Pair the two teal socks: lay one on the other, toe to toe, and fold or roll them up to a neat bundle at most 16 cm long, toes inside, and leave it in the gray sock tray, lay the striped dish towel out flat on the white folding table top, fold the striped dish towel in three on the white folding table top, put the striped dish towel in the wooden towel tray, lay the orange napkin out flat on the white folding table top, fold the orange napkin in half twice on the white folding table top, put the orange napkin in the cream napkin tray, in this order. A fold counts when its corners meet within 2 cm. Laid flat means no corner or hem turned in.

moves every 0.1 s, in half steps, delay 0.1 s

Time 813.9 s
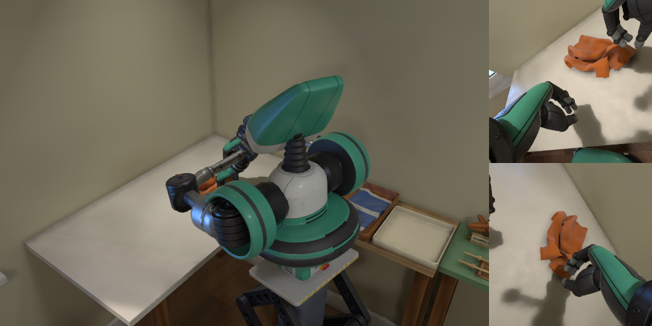C531 R490743645516599498403517517015t515532625i524562625m506562625r490540566l479539559e575700600 L484742595511599496591488460007t515464624i524442625m506442625r490460566l479460559e451689517

R504500491500512504500 L432498499506534509500
R504500493500512504500 L432498501508534510500
R504500493501512506500 L436500504508534510500
R505500492501512506500 L440500504508534510500e457486456
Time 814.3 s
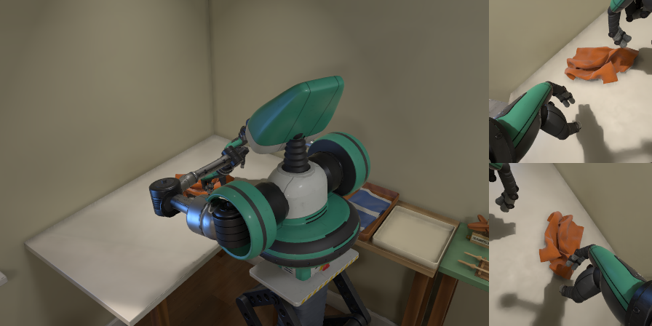C531 R490742644513599497404513525041t515519625i524575625m506575625r490540566l479539559e580701599 L470742595503600499579497438040t515480624i524426625m506425625r490460566l479460559e440687509

R505500492502512504500 L442502501511534509500
R505500492502512504500 L443506499513532509500
R505502492501512506500 L443514499515532507500
R508504491501512506500 L443518499516532508500
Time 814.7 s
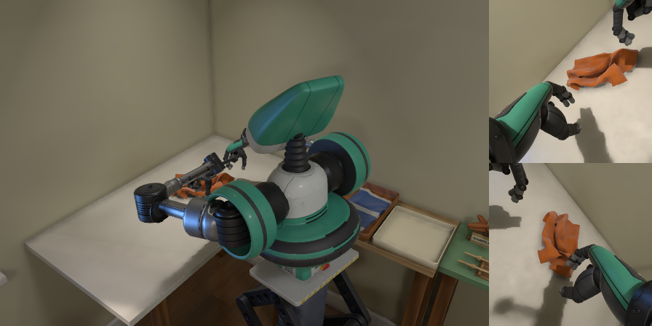C531 R491743642508600498407509535042t515518625i524575625m506575625r490540566l479539559e585702598 L455744595496600508558509419041t515481624i524425625m506425625r490460566l479460559e429686495

R507504490502514504500 L447522504516532508500
R507504490502514504500 L453524510516532508500e482504462
R507504490501512506500 L462524518516530508500
R507504490502510504500 L467524529516530505500
